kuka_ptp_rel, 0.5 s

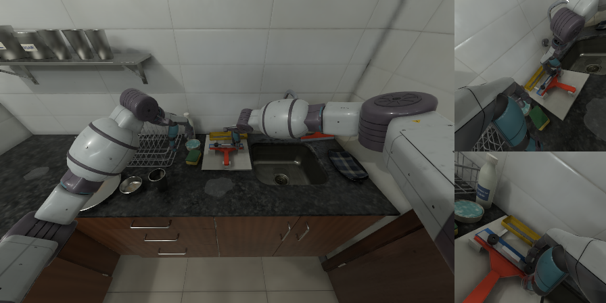R joints 108 26 -112 78 58 -46 64, 885 -57 70, -1 -2 -100, 99 14 -1, 31, tips 21 32 153, 34 83 155, 9 84 155. L joints 60 38 -27 110 49 -88 14, 726 206 214, 0 0 -100, -91 41 0, 86, tips 21 -5 153, 30 -111 155, 6 -112 154. Torso joints 508. Base. Head 0 42. Camera 180 -1 645, 74 0 -67, 0 -100 0

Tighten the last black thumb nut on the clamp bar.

R: PTP_REL {A1 0.48, A2 0.72, A3 -1.08, A4 -1.58, A5 8.77, A6 6.93, A7 -16.27}
R: GRIP(21.1)
R: SET_thumb({thumb_x -0.1, thumb_y 5.0, thumb_z 0.1})
R: SET_index({index_x 0.0, index_y -3.4, index_z 0.1})
R: SET_middle({middle_x 0.9, middle_y -3.8, middle_z -0.6})
L: GRIP(86.4)
